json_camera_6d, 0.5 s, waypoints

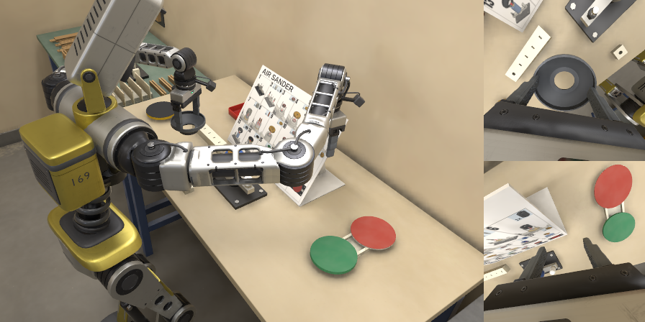R 225 -46 1217, -1 79 62, 40 57 -72, 71. L -177 -140 1438, -1 79 62, -44 55 -71, 93. Base. Camera 934, 0 -79 -62
{"right": {"position": [0.225, -0.046, 1.217], "rotation": [0.916, -0.242, 0.320, 0.401, 0.565, -0.721], "gripper": 0.071}, "left": {"position": [-0.177, -0.140, 1.438], "rotation": [0.897, 0.284, -0.340, -0.443, 0.550, -0.708], "gripper": 0.093}, "base": [0.000, 0.000, 0.000]}

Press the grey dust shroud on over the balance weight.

{"right": {"position": [0.224, -0.046, 1.217], "rotation": [0.916, -0.242, 0.320, 0.401, 0.566, -0.720], "gripper": 0.071}, "left": {"position": [-0.099, -0.133, 1.346], "rotation": [0.922, 0.247, -0.298, -0.387, 0.568, -0.727], "gripper": 0.106}, "base": [0.000, 0.000, 0.000]}
